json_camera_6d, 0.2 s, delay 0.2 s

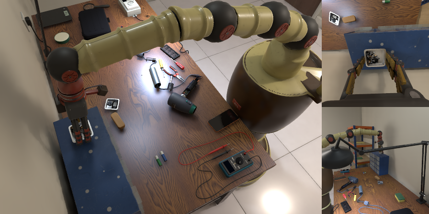R -260 73 767, -15 61 78, 44 74 -50, 66. Camera 1020, 1 -57 -82
{"arm": {"position": [-0.260, 0.073, 0.767], "rotation": [0.887, -0.267, 0.377, 0.439, 0.744, -0.505], "gripper": 0.066}}

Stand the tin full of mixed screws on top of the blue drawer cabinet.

{"arm": {"position": [-0.258, 0.072, 0.767], "rotation": [0.887, -0.267, 0.376, 0.438, 0.744, -0.505], "gripper": 0.057}}
